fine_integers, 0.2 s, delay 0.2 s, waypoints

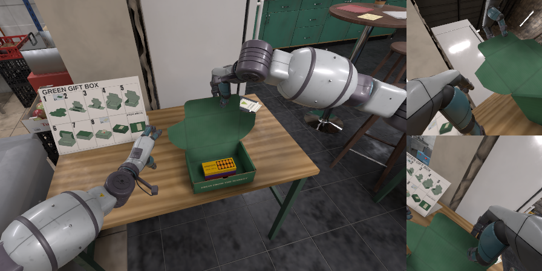R 779 -53 1074, 17 1 -99, 98 5 17, 30, tips 21 33 153, 29 83 155, 6 83 154. L 764 216 904, 64 -30 -71, -64 30 -71, 119, tips 21 12 152, 30 -127 154, 6 -129 155. Base. Camera 159 185 1505, 71 -20 -68, -28 -96 -1
77881,-5301,107389,20732,21927,1920,2983,2095,3261,15329,2948,8267,15459,591,8302,15425,76378,21575,90352,-13887,21696,-8956,11900,2131,1169,15249,3017,-12733,15438,588,-12875,15473,0,0,0

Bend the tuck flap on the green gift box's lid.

77893,-5302,107381,20637,21955,1935,1936,2095,3861,15329,2948,7767,15459,591,7802,15426,76385,21523,90336,-13924,21689,-8947,11900,2131,1360,15228,3014,-13012,15361,595,-13041,15464,14,2,2
